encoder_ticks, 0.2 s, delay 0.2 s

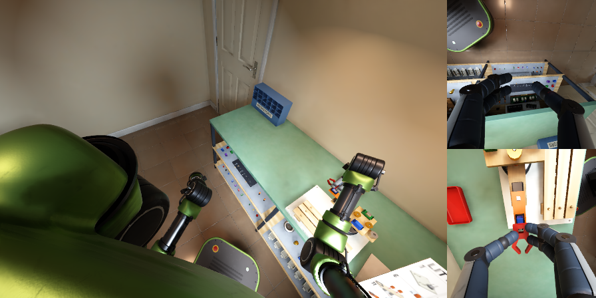R joints 6 21 102 -17 -88 -160, 610 -311 993, -3 -1 -100, -85 52 2, 11, tips 0 -14 142, 12 14 145, -12 15 145. L joints -4 -35 140 -40 -71 -115, 332 280 921, 25 6 -97, 55 81 19, 32, tips 0 26 145, 12 -24 146, -12 -24 146. Torso joints 657. Base. Camera 99 35 1655, 54 28 -79, 46 -89 0
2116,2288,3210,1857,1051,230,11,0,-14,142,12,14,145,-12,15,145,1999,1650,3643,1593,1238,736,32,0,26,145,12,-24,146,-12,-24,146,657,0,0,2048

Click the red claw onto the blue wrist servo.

2115,2282,3199,1855,1066,234,0,0,16,124,12,-11,133,-12,-11,132,1999,1650,3644,1593,1238,736,32,0,26,145,12,-24,146,-12,-23,146,657,0,0,2048
